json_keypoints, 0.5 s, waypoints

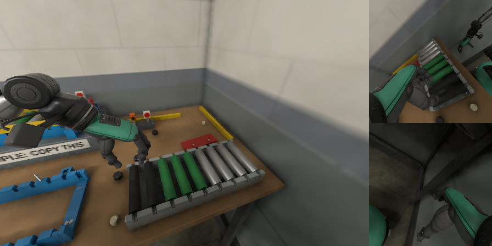R 226 -291 601, 0 1 -100, 100 0 0, 96, tips 15 -12 123, 21 106 124, 4 106 125, -13 107 122, -28 104 102. L 414 122 1000, 0 1 -100, -31 95 1, 39, tips 15 -20 124, 21 -74 125, 4 -74 125, -12 -75 122, -27 -77 109. Base. Head -3 23. Camera 175 -8 1271, 83 -4 -55, -4 -100 0
{"right": {"points": [226.9, -291.5, 720.8, 168.4, -290.9, 601.1, 284.4, -290.9, 600.6], "thumb": [15.0, -12.0, 123.1], "index": [21.1, 105.7, 124.2], "middle": [4.0, 106.2, 125.3], "ring": [-12.5, 106.7, 121.6], "little": [-28.1, 104.4, 102.2]}, "left": {"points": [414.1, 121.3, 1120.4, 404.4, 150.2, 1000.6, 422.7, 94.0, 1000.1], "thumb": [15.0, -19.6, 124.3], "index": [20.9, -73.9, 125.2], "middle": [4.1, -73.7, 124.9], "ring": [-12.4, -74.7, 121.7], "little": [-27.3, -76.6, 109.3]}, "base": [0.0, 0.0, 0.000], "head": [-0.045, 0.404]}

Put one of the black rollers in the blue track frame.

{"right": {"points": [224.6, -289.1, 722.7, 166.5, -289.0, 602.7, 282.5, -289.0, 602.7], "thumb": [14.9, -11.9, 123.1], "index": [21.1, 105.6, 124.3], "middle": [3.9, 106.2, 125.3], "ring": [-12.6, 106.7, 121.6]}, "left": {"points": [410.2, 125.7, 1121.8, 400.8, 153.8, 1001.8, 419.3, 97.8, 1001.8], "thumb": [15.2, -18.9, 124.3], "index": [20.9, -74.1, 125.5], "middle": [4.1, -73.0, 125.0], "ring": [-12.4, -74.2, 121.7], "little": [-27.3, -76.4, 109.3]}}
